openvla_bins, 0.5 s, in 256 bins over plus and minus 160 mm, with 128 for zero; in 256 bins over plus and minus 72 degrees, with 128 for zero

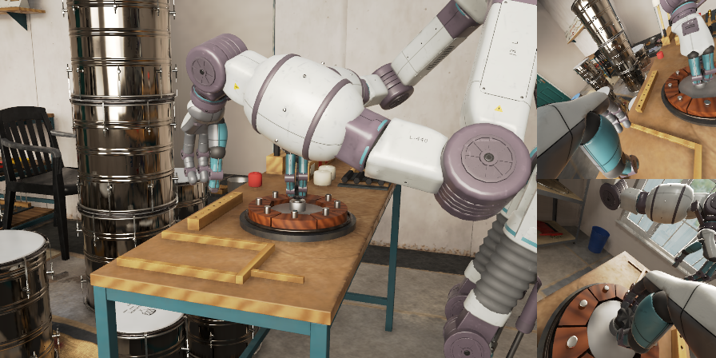R 73 19 1274, 0 97 22, -17 22 -96, 37, tips 21 30 153, 34 87 154, 8 88 154. L -123 -2 1029, -1 98 22, 49 20 -85, 57, tips 21 -19 153, 34 -96 155, 9 -97 155. Camera 390, 1 -98 -22

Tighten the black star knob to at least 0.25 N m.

129 128 127 128 179 139 48 128 128 128 128 128 128 128 128 128 128 128 128 128 128 128 121 128 128 128 128 128 128 128 128 128
